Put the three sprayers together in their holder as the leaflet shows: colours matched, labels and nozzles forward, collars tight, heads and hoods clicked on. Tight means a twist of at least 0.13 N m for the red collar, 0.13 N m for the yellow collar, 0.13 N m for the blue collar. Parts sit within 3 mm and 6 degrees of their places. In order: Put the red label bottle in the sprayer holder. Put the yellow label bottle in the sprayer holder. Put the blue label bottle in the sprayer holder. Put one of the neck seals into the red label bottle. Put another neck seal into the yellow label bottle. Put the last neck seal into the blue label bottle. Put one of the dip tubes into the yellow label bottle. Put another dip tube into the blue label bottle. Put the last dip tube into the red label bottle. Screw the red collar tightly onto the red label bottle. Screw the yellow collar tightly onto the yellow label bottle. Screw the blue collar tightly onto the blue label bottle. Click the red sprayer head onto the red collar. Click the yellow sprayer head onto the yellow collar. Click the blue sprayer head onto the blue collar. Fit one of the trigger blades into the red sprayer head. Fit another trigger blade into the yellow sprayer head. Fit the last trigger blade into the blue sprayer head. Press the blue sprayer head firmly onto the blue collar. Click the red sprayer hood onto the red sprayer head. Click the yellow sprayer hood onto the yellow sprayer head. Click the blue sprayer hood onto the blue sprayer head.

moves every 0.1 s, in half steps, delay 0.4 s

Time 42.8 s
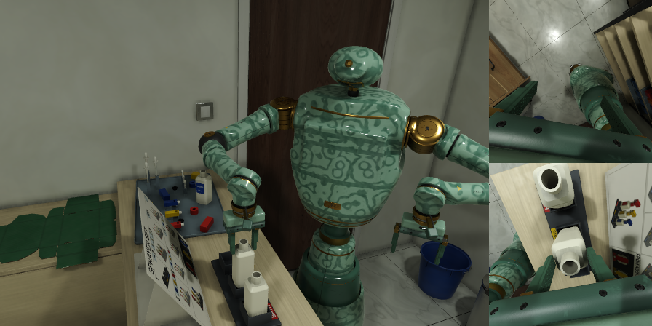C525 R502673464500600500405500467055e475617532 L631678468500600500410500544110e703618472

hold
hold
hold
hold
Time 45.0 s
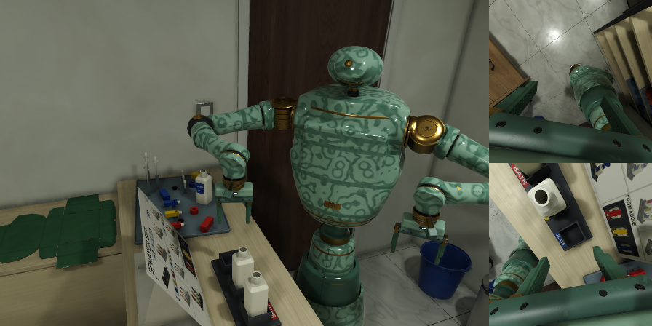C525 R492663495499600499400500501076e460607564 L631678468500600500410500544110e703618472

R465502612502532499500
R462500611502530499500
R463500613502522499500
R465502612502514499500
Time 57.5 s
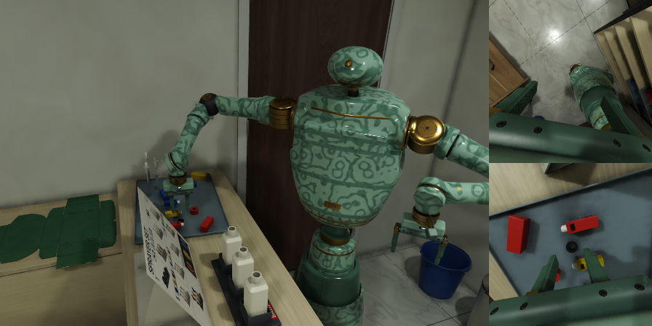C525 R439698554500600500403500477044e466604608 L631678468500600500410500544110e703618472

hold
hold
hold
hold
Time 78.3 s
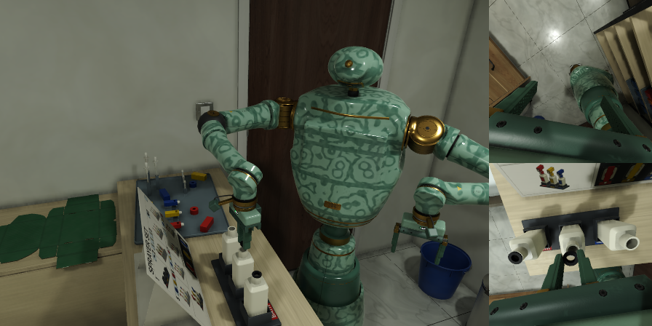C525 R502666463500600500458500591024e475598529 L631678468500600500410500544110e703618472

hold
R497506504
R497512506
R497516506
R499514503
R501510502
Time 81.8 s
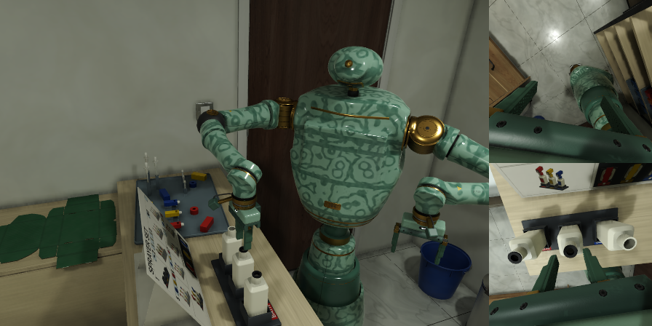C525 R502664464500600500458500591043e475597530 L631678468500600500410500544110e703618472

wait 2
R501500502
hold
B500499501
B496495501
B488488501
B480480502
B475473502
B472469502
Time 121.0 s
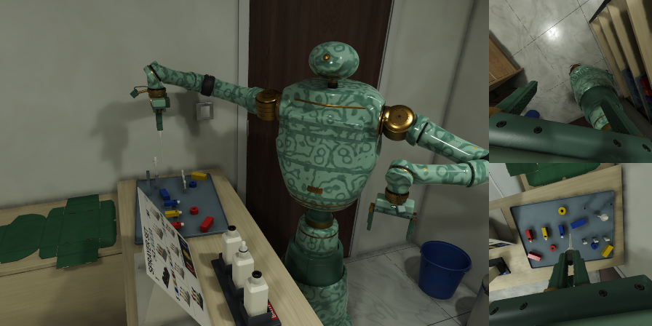C525 R421624589499600501466499594010e460592645 L621678497500600500410500543110e693619502

R568502407499494498500
R568502407499494498500e468532415
R566502408499494498500e474518414
R567500410499494498500e482500415
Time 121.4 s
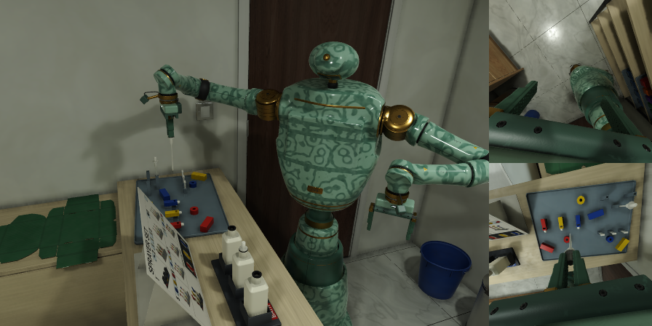C525 R435624569499600501462499593010e454596633 L621678497500600500410500543110e693619502

R566498411e487488416
R565498409498496501500e492482413
R562500408497494499500e499474412
R562500408499494498500e505468411
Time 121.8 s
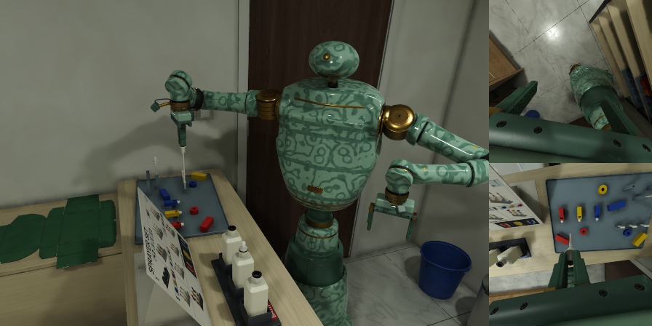C525 R449625550500600501458499591010e449600615 L621678497500600500410500543110e693619502

R566498411499494498500e510466413
R565498413497494499500e516474412
R565498413497494499500e523484411
R564498411497494499500e529494405
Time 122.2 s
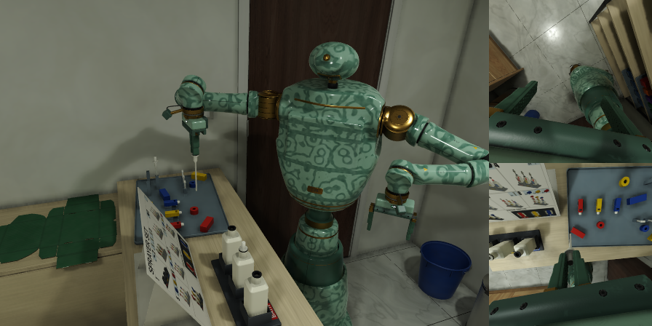C525 R463624530500600501455499589010e448595596 L621678497500600500410500543110e693619502

R565500409497494499500
R563502410498494501500
R558500417
R548502429497496499500
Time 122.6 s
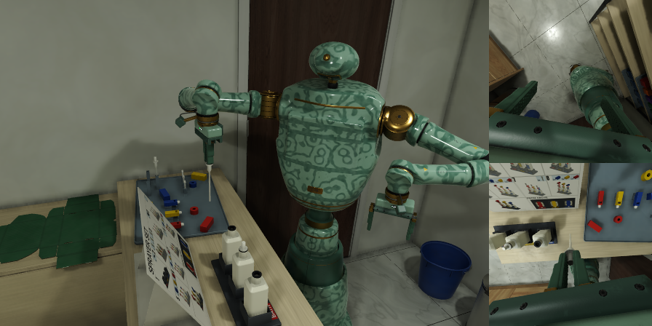C525 R477624512500600501451499587010e453590576 L621678497500600500410500543110e693619502

R534510450
R523522467499498498500
R512526484499498498500
R504522495e499526498
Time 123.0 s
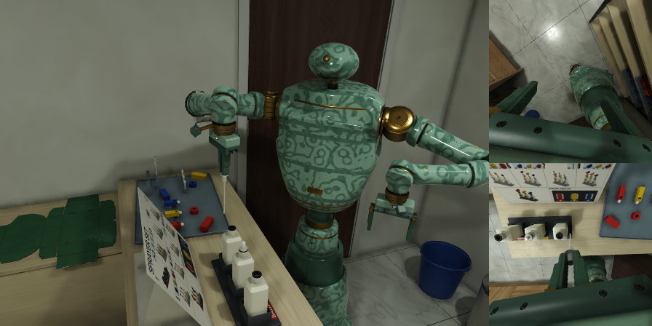C525 R489624495499600501448499586010e463589559 L621678497500600500410500543110e693619502

R500512500
hold
hold
hold
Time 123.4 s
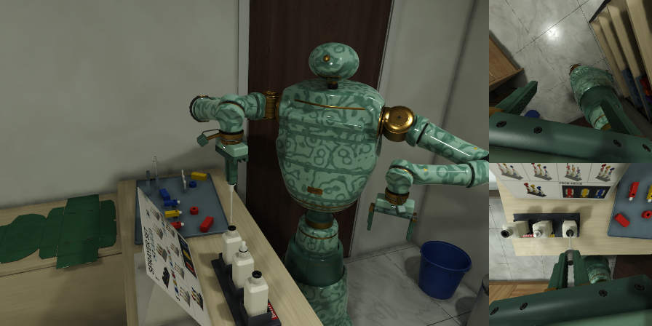C525 R492629490500600500447500585010e465592555 L621678497500600500410500543110e693619502

R501510502
R501522502
R501538502
R500552500
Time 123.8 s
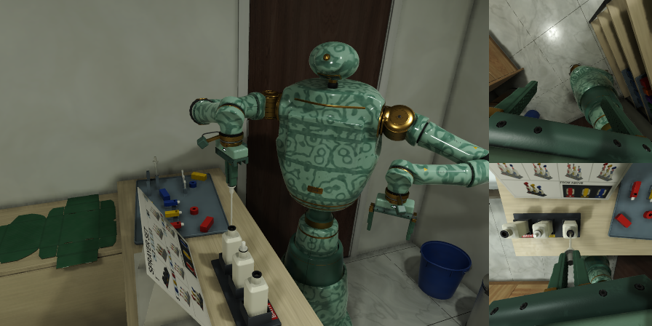C525 R492629490500600500447500585010e465593554 L621678497500600500410500543110e693619502

R498576501
R498592501e496568509
R499590503e499568507
R498576501
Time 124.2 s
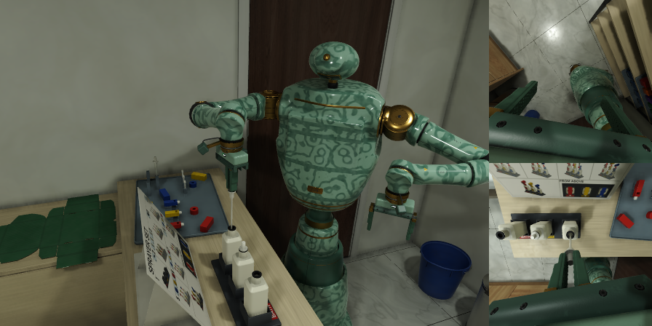C525 R492637490500600500447500585010e465598555 L621678497500600500410500543110e693619502

R498558501
R500544500
R502534499
R502530499
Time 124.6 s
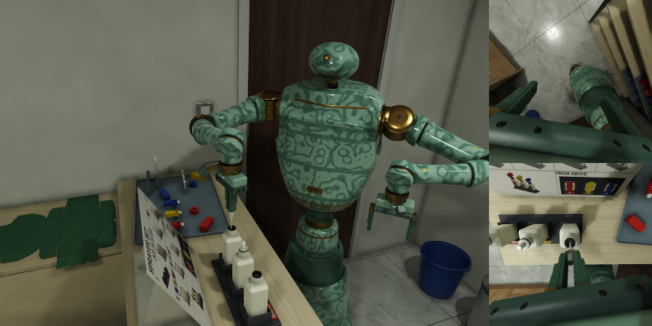C525 R492655490500600500447500585010e464611556 L621678497500600500410500543110e693619502

R502524499
R502518499
R500510500
hold
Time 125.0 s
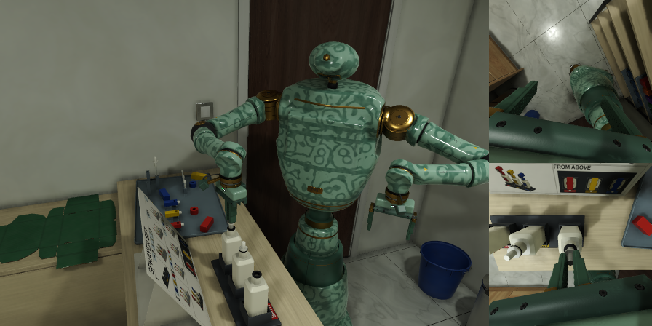C525 R492664490500600500447500585010e465616557 L621678497500600500410500543110e693619502

R501500502
hold
hold
hold
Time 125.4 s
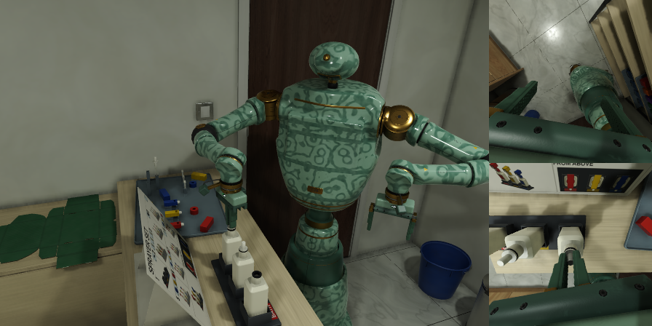C525 R492666490500600500447500585010e466618557 L621678497500600500410500543110e693619502

R501502502
R501506502500500500518
R501506502
hold
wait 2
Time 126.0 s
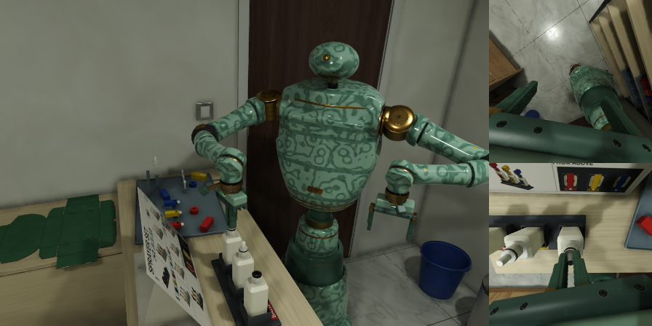C525 R492667490500600500447500585015e466618557 L621678497500600500410500543110e693619502

hold
R500486500
R500472500
R500460500
R501456502
R501464502
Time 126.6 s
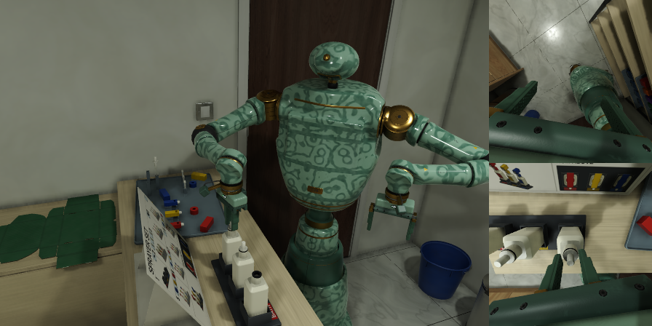C525 R492667490500600500447500585028e466618557 L621678497500600500410500543110e693619502

R500478500
R499490498
R500496500
hold
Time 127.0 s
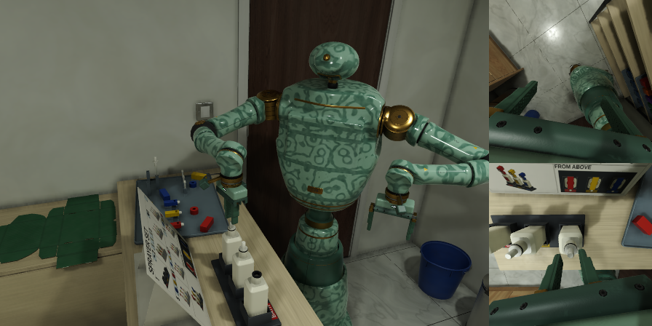C525 R492659490500600500447500585028e465613556 L621678497500600500410500543110e693619502

hold
hold
hold
B501501500
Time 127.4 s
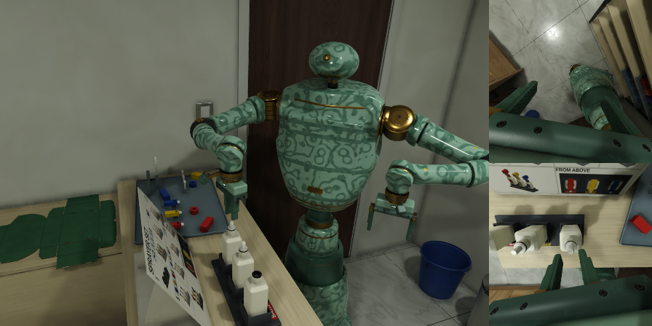C525 R492657490500600500447500585028e465612556 L621678497500600500410500543110e693619502

B505506500
B511512500
B517518499
B522522499
B524525500
B525526500
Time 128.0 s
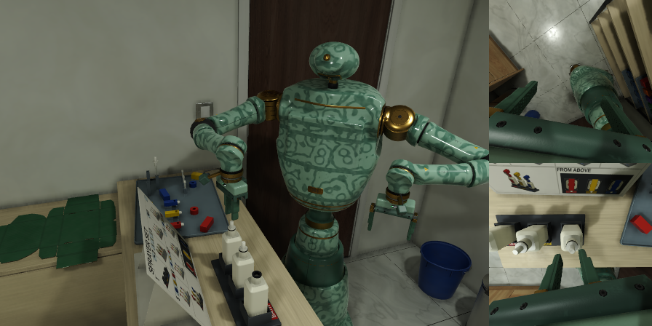C525 R493657487500600500447500585028e466612553 L622678494500600500410500543110e694619499

B524525499
B523524499
B519520500
B515515500
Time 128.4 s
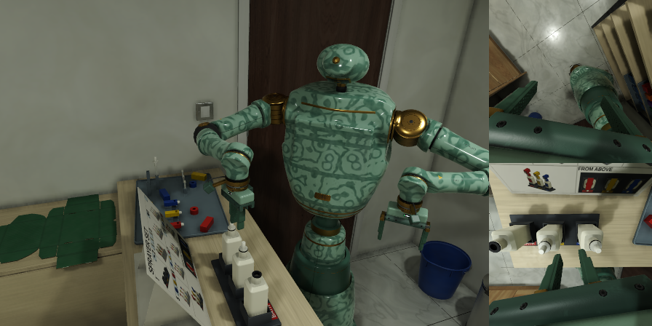C525 R498658474500600500447500585028e471612540 L627678481500600500410500543110e699619486

B509509500
hold
hold
hold
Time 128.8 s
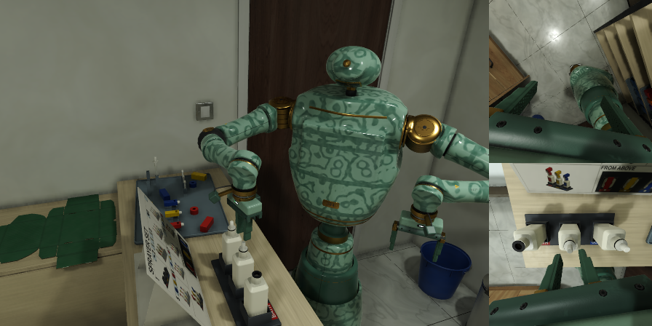C525 R502658463500600501447500585028e475612529 L632678469500600500410500543110e703619475

hold
hold
R495494507500500500505
R488490520
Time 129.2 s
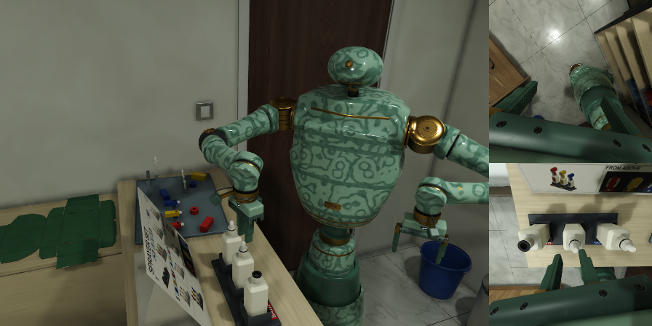C525 R503657462500600500447500585028e476612528 L632678469500600500410500543110e704619474

R474492541
R461498559
R449502579
R443502594500500500500
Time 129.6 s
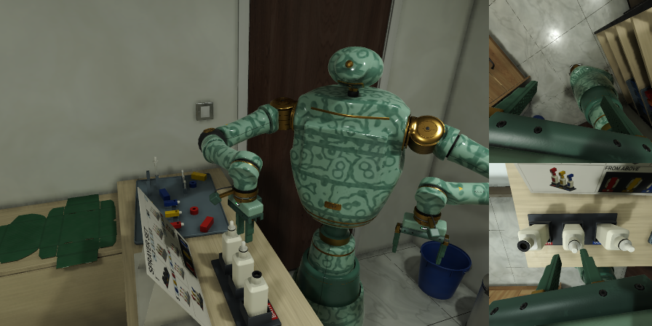C525 R502657463500600500447500585033e474611530 L632678468500600500410500543110e704619474

R442500599
R443500596
R442500595
R440502596
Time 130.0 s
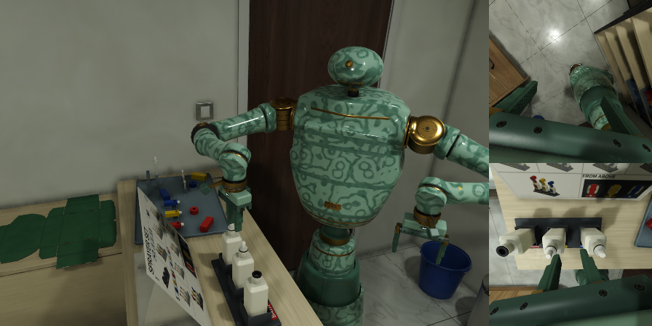C525 R492657479500600499447500585033e465611546 L632678468500600500410500543110e704619474

R443502596
R443502596
R443502596
R442502595
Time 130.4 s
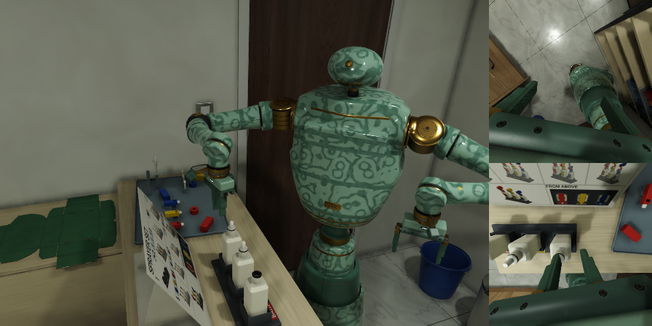C525 R479657499500600499447501585033e459609568 L632678468500600500410500543110e704619474

R440500596
R438498597
R440500596
R440504596
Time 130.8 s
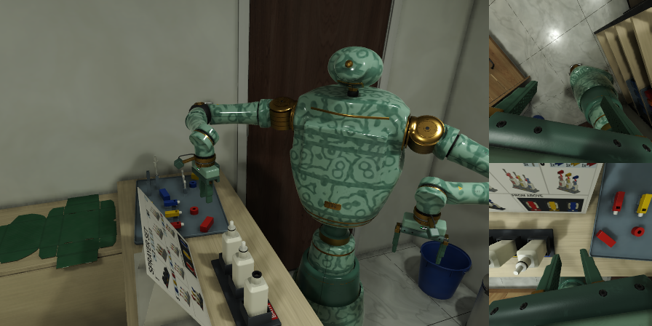C525 R467657519500600499447501585033e460605591 L632678468500600500410500543110e704619474

R438502597
R439500598
R439500594
R436500593
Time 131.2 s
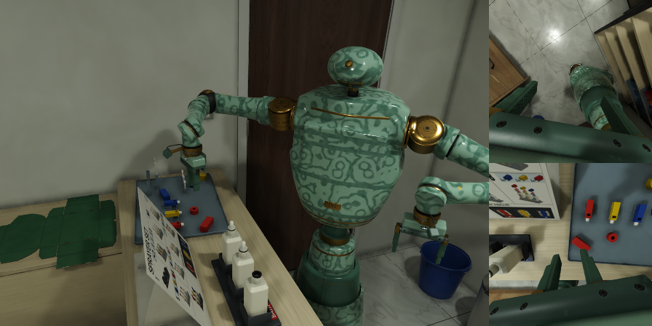C525 R454658539500600500447501585033e467597610 L632678468500600500410500543110e704619474

R439502594
R442502595e530492536
R444502595e524500528
R444502595e522502524
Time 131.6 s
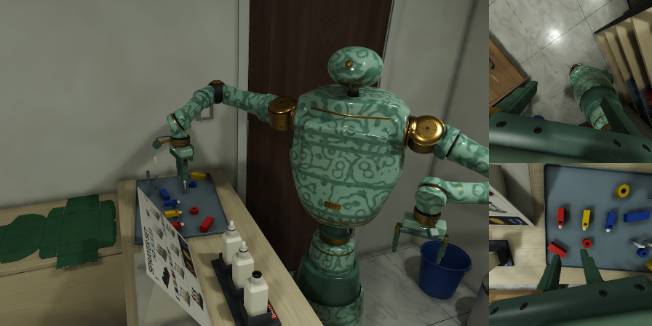C525 R441658559500600500447501585033e475591622 L632678469500600500410500543110e704619474

R444500595e517504518
R442500595e511506512
R442502595e502508504
R438504597e496512497
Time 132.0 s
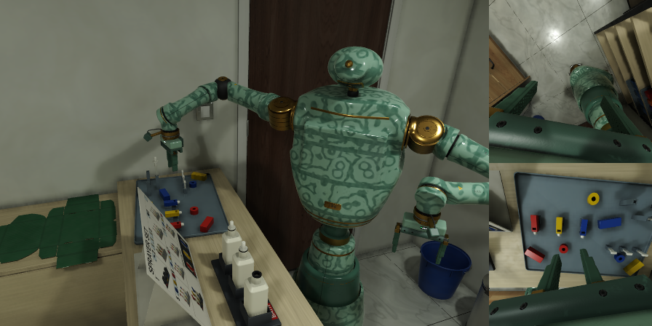C525 R429658579501600499447501585033e480590628 L632678469500600500410500543110e704619474

R437502595e487516489
R437500595
R446502586
R454504575
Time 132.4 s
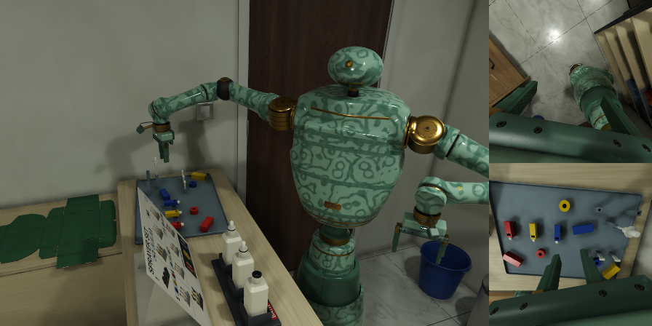C525 R416659599501600499447501585033e481592629 L632678469500600500410500543110e704619474

R465514557
R477524537
R488526516
R495520503
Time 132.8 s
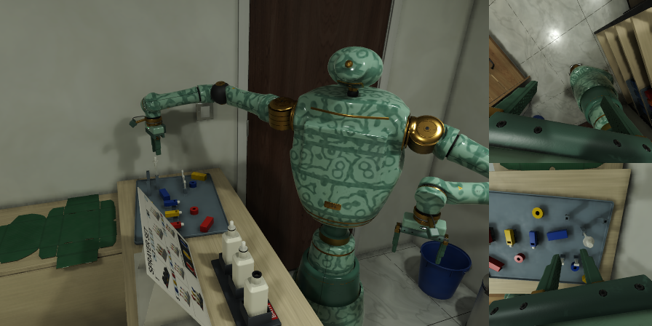C525 R404659618501600499447501585033e476596624 L632678469500600500410500543110e704619474

R500510500
hold
hold
R500500500
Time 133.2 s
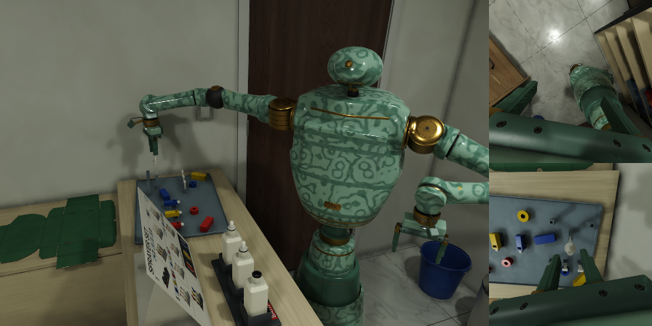C525 R401664622500600500447501585033e473598620 L632678469500600500410500543110e704619474

R500502500
R503512501
R505522502
R503528501
R500530500
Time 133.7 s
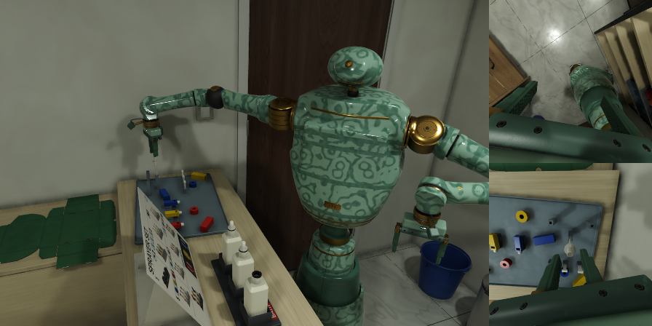C525 R401665623500600500447500585033e473598620 L632678468500600500410500543110e704619474

R499524498
R500514500
hold
hold
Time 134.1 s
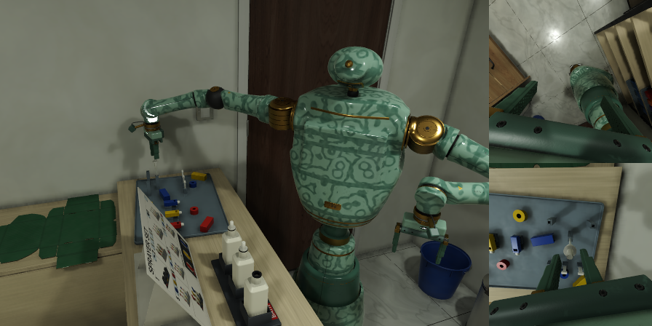C525 R402670623500600500447500585033e473600620 L632678469500600500410500543110e704619474

R502500499
R502500499500500500466
hold
hold
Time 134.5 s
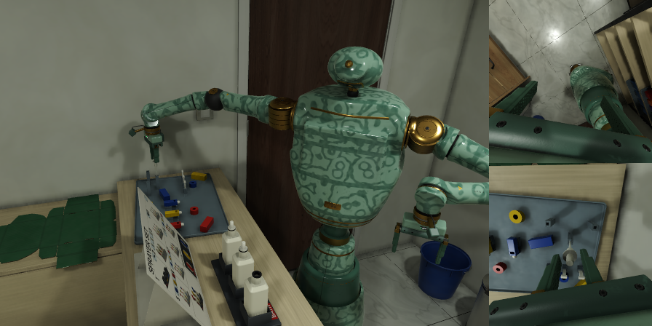C525 R402673623500600500447500585033e472600619 L632678469500600500410500543110e704619474

hold
R500490500
R500474500
R501452502
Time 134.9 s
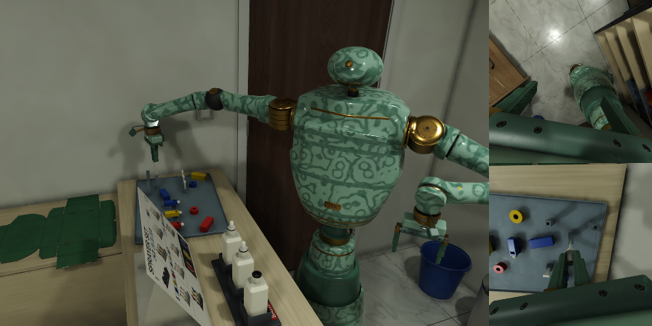C525 R402673623500600500447500585010e472600620 L632678469500600500410500543110e704619474

R501434502
R500426500
R499432498
R499446498
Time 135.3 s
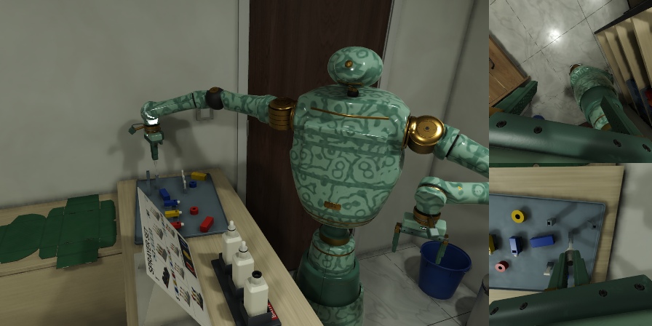C525 R402667623500600500447500585010e473599621 L632678469500600500410500543110e704619474

R500466500
R500480500
hold
hold
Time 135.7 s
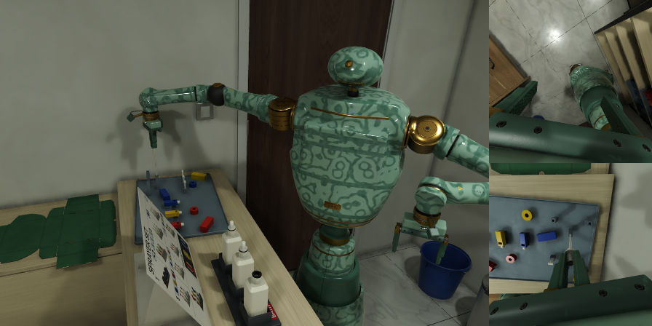C525 R402654622500600500447500585010e474595622 L632678468500600500410500543110e704619474

hold
R510496485
R521490466e518494522
R533486444e524490528
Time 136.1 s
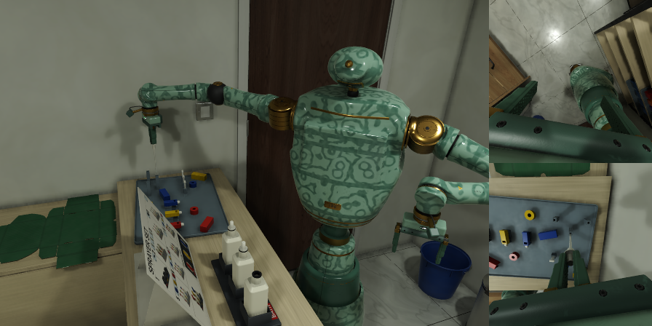C525 R402651622500600500447500585010e474595622 L632678469500600500410500543110e704619474

R544482425e526486527
R554478410e524480524
R559474403e520478516
R559474403499500498500e507480505
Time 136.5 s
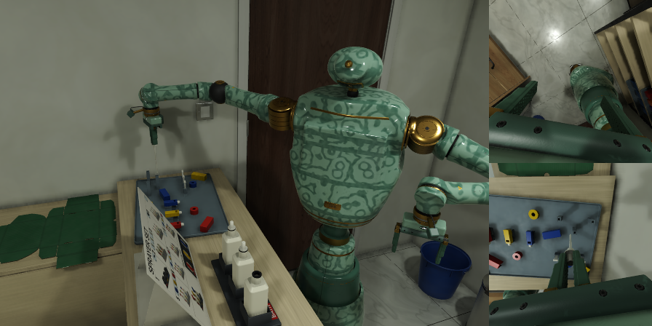C525 R405650616500600500447499585010e478593626 L632678469500600500410500543110e704619474

R556478405e502484499
R556480405e496486493
R557478404e491486487
R557476404e486490482
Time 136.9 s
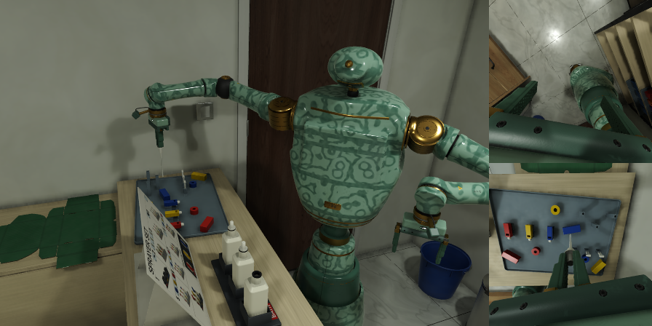C525 R417645596499600501447499585010e482589630 L632678468500600500410500543110e704619474

R556474405e481492476
R557476404e475496470
R556478405e470502464
R557480404e463512456
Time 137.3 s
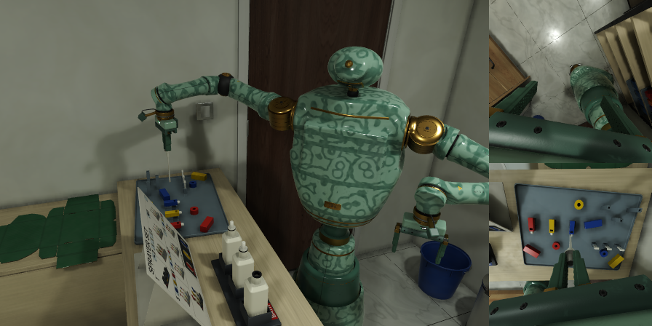C525 R429640577499600501447499585010e481586628 L632678468500600500410500543110e704619474

R557480406
R557480404
R558480401
R556482405
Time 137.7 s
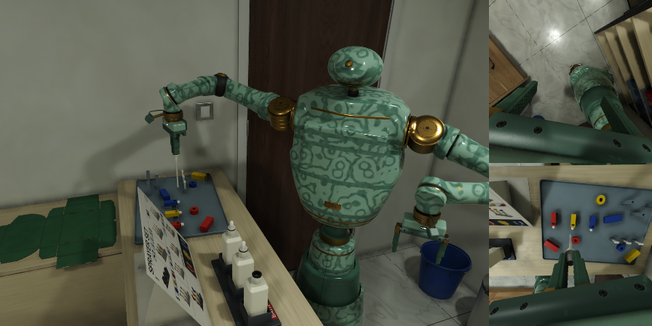C525 R440635557499600501447499585010e474586620 L632678468500600500410500543110e704619474

R555482407
R554478406e463564379
R555474403e475520389
R556470402e484486393
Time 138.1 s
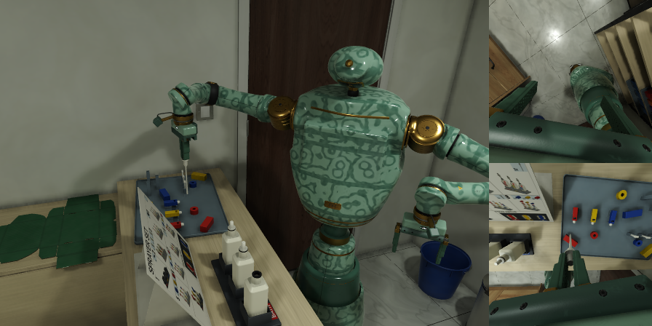C525 R453631536500600500447499585010e465596605 L632678468500600500410500543110e704619474

R556470405e492472404
R554474406e500466402
R555478403e507462403
R556484405e514458411
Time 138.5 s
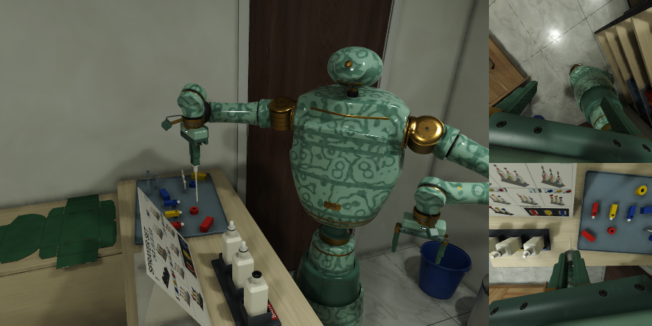C525 R464626516500600501447499585010e459602581 L632678468500600500410500543110e704619473

R557484406e520454414
R557488406e527456415 Le500500500
R557492406e534462416
R557496404e541478410
